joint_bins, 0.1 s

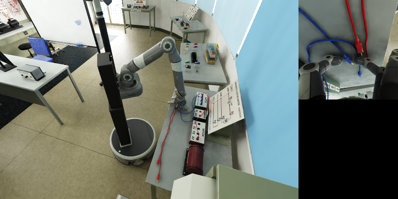R joints 12 49 -18 119 -91 -37 -33, 518 -145 5, 23 24 -94, -57 82 6, 30, tips 0 -27 156, 30 124 158, 0 26 160, -30 124 157. Torso joints 814. Base. Camera -4 -1007 1062, 16 70 -70, 97 -25 -3

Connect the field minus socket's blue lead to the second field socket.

128 128 128 128 128 128 128 49 128 130 128 128 128 128 128 126 128 128 128 128 128 128 128 128
